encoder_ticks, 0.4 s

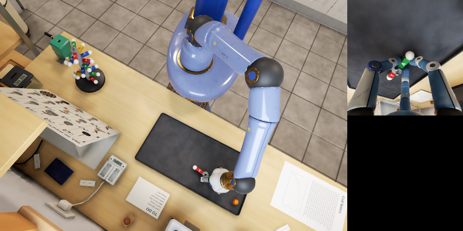R joints -44 60 -25 81 15 52 34, 526 201 23, -6 -21 -97, 96 -28 0, 20, tips 0 -19 147, 15 9 147, -15 9 147. Torso joints 550. Base. Camera 677 28 961, -38 -5 -92, -28 96 6
1552,2727,1766,2973,2224,2641,2437,20,0,-19,147,15,9,147,-15,9,147,550,0,0,2048

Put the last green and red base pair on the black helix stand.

1552,2728,1765,2973,2224,2641,2437,0,0,-2,138,-5,-3,134,4,-2,134,550,0,0,2048
